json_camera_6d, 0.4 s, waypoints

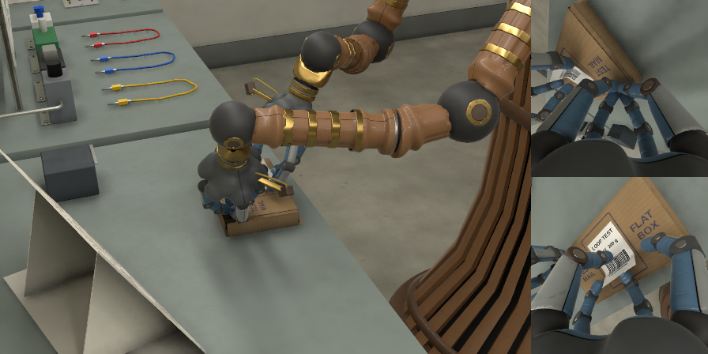R -3 -12 1665, -42 86 30, 85 26 45, 19, tips 0 -29 180, 60 0 179, -2 10 176, -60 0 179. L -65 59 1557, -4 52 85, 33 81 -48, 5, tips 0 10 177, 13 -1 179, 0 -15 179, -13 -1 179. Base. Camera 847, -4 -88 -47
{"right": {"position": [-0.003, -0.012, 1.665], "rotation": [-0.310, -0.439, 0.843, 0.855, 0.259, 0.449], "gripper": 0.019, "thumb": [0.000, -0.029, 0.180], "index": [0.060, 0.000, 0.179], "middle": [-0.002, 0.010, 0.176], "ring": [-0.060, 0.000, 0.179]}, "left": {"position": [-0.065, 0.059, 1.557], "rotation": [0.944, -0.263, 0.199, 0.328, 0.813, -0.480], "gripper": 0.005, "thumb": [0.000, 0.010, 0.177], "index": [0.013, -0.001, 0.179], "middle": [0.000, -0.015, 0.179], "ring": [-0.013, -0.001, 0.179]}, "base": [0.000, 0.000, 0.000]}

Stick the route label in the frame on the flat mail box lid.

{"right": {"position": [-0.003, -0.012, 1.664], "rotation": [-0.310, -0.439, 0.843, 0.855, 0.259, 0.450], "gripper": 0.000, "thumb": [0.000, -0.015, 0.181], "index": [0.060, 0.000, 0.179], "middle": [0.000, 0.001, 0.175], "ring": [-0.061, 0.000, 0.179]}, "left": {"position": [-0.064, 0.063, 1.560], "rotation": [0.944, -0.266, 0.197, 0.330, 0.812, -0.481], "gripper": 0.018, "thumb": [0.000, 0.024, 0.183], "index": [0.013, 0.000, 0.179], "middle": [0.000, -0.014, 0.179], "ring": [-0.013, 0.000, 0.179]}, "base": [0.000, 0.000, 0.000]}
